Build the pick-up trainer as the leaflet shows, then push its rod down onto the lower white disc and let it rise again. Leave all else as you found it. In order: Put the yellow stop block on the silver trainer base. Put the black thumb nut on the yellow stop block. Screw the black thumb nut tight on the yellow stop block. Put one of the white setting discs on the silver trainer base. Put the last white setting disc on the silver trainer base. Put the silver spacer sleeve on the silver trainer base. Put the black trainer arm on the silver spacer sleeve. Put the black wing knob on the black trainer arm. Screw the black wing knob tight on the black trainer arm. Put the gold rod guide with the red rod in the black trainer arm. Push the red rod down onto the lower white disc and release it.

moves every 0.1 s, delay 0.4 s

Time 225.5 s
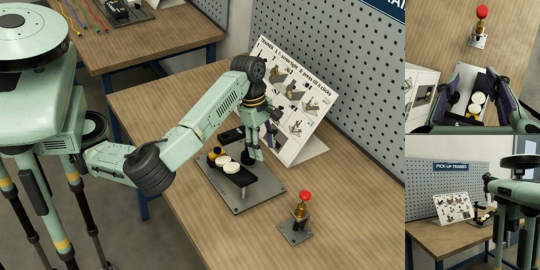C543 R547703448530592476436501423055e467673397

R521521470497481489500
R517515482498488493500
R512510492499494497500
R506504498500498499500
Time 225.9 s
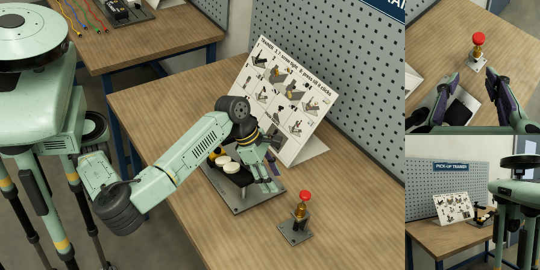C543 R553712428555582483470500405055e452688381

hold
hold
hold
hold
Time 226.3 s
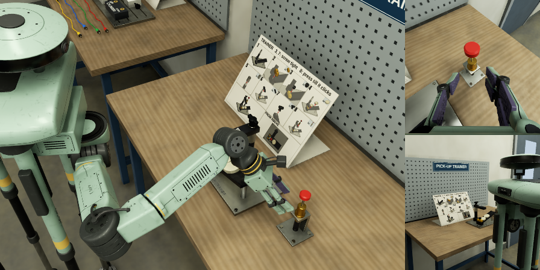C543 R560718421563577490485500401055e449696378

R504503500500500500489
R509506499
R515509498
R518512497500500500487
R517511497
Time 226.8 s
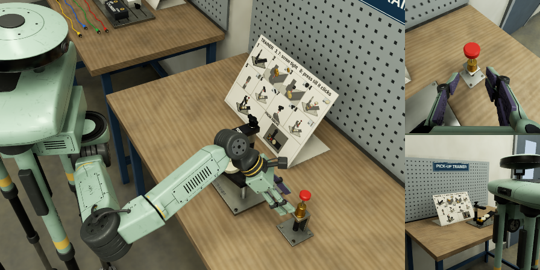C543 R560718421563577490485500401055e449696378

R515510498
R511506499
R506503500
R502501500
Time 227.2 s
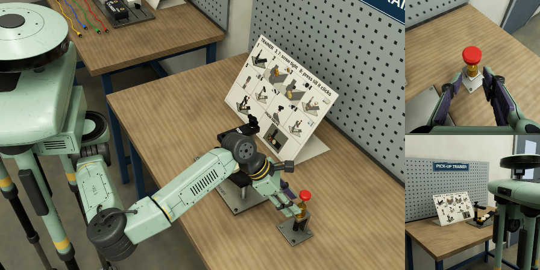C543 R566722420563577491485500401038e454698380

hold
R500500499500500500478
hold
R500500500
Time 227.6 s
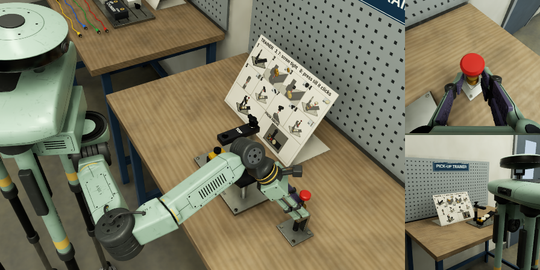C543 R570724420563577491485500401036e456699380

hold
hold
hold
hold
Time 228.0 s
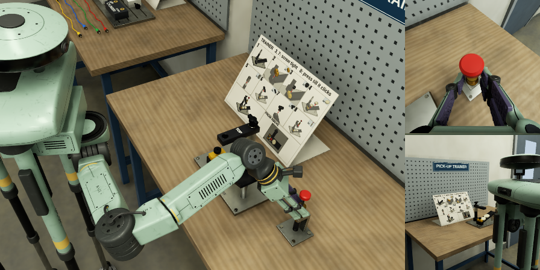C543 R570724420563577491485500401026e456699380

hold
hold
hold
R500493500
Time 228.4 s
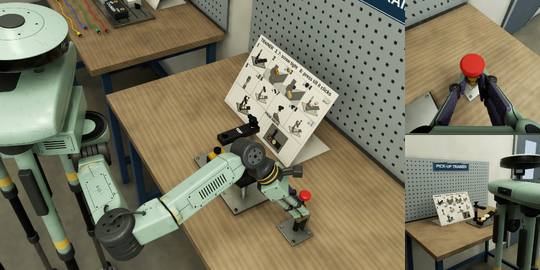C543 R570724420563577490485500401023e456699380

R500484500
R500468500
R500456500
R500447500
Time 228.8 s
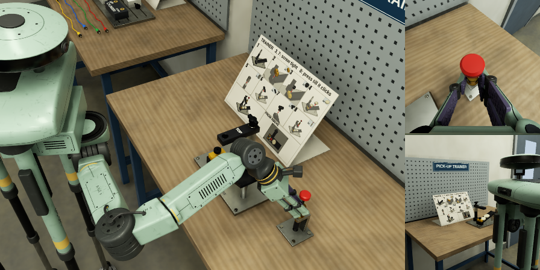C543 R570724420563577491485500401023e456699381

R499445501
R495448506500499499500
R489453512500498499500
R481460521500497500500
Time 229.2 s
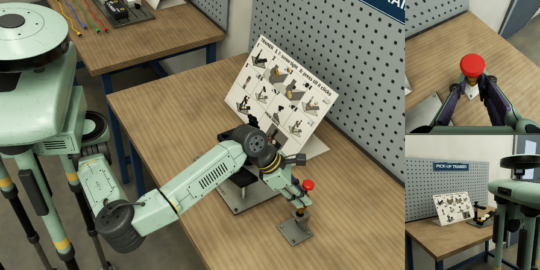C543 R570707420563577491485500401023e457690383

R474468530499496500500
R469475535499495500500e494488503
R466480539500495500500e496493502
R465484539501495500500e504501502
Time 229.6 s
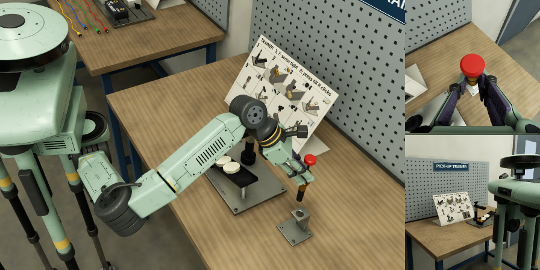C543 R565688425564577493488501401023e457680387

R464486540501495500500e506501502
R464488540500495501500e504495504
R464490541500495501500
R464492541500495501500
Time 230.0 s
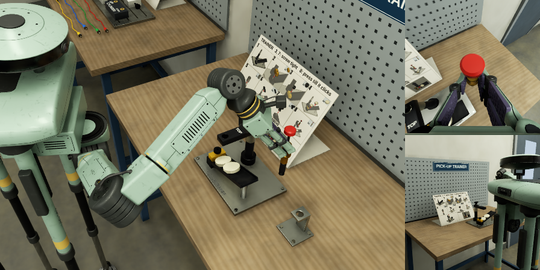C543 R552678440565576496494500400023e456677388

R463494542500495500500
R463498542500495500500
R465504539501495501500
R470510533501495501500
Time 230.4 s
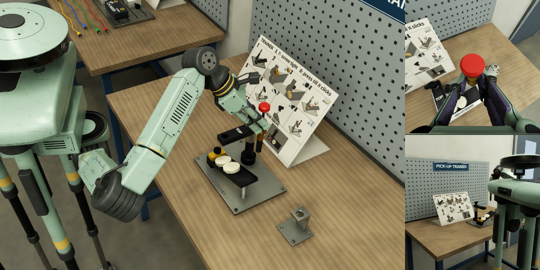C543 R537674457564577501502500400023e456674390

R476515526500496501500
R486515516500497500500
R494512508
R499507502
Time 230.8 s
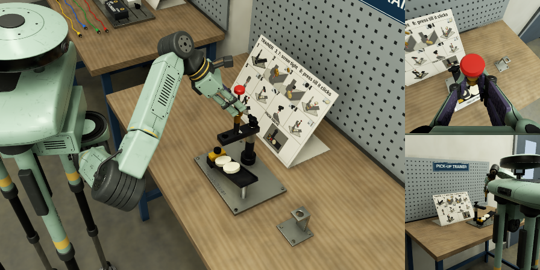C543 R522675472564577505508500400023e457669393

hold
hold
hold
hold
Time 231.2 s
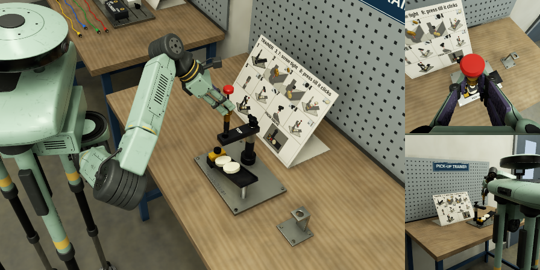C543 R519680477564577507511500401023e457670393

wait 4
R499502500
R499504500
R499508499
R499510499
R499513500
R499514500
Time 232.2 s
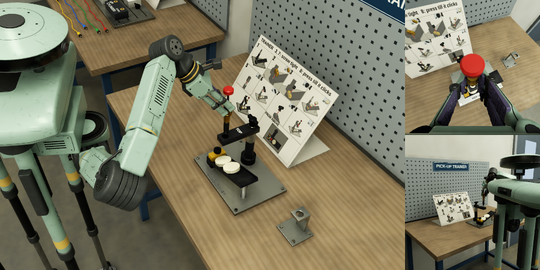C543 R519681477564577507511500401023e457670393

R500517500
R500518500
R500519500e503511496
R499518500
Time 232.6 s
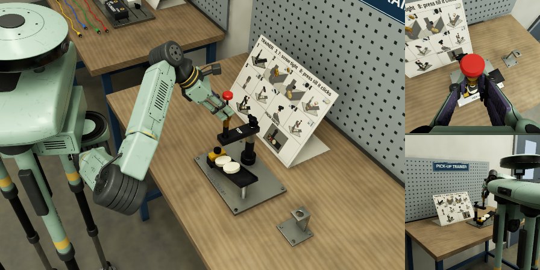C543 R518686477564577507511500401023e457672391

R500517500
R500514500
R499514500
R500516500
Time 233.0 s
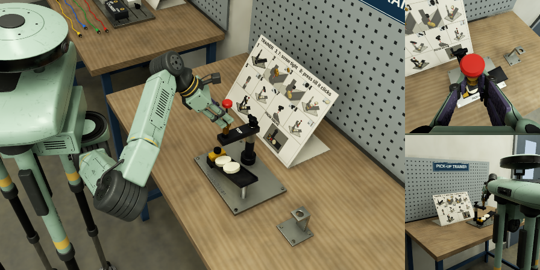C543 R518694477564577507511500401023e458676389

R500513500
R500511500
R500509500
R500507500
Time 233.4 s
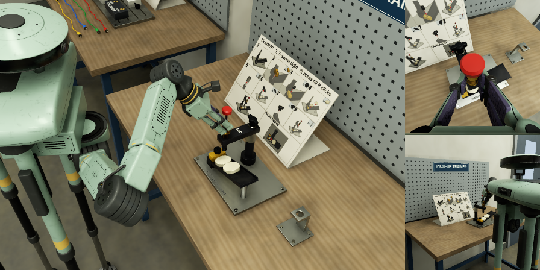C543 R518700477564577507511500401023e458679388

R500507500
R500508500
hold
hold
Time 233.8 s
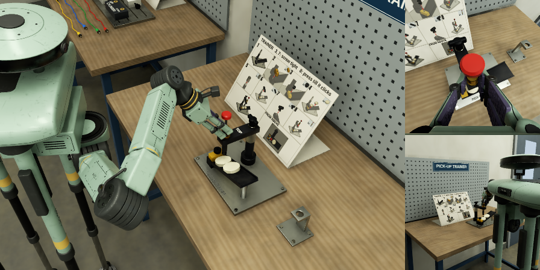C543 R518703477565576507511500401023e458680387

R500505500
R500503500
R500500500
R500498500
hold
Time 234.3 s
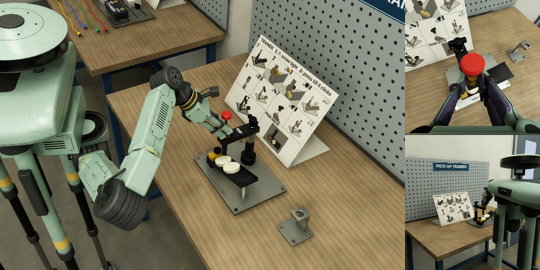C543 R518703477565576507511500401023e458680387

R500497500
hold
hold
R500498500501501500521
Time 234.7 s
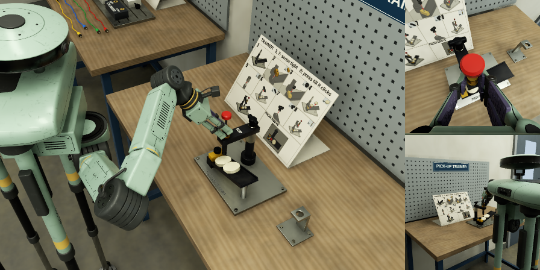C543 R518703477564577507511500401023e458680388

hold
hold
hold
hold
hold
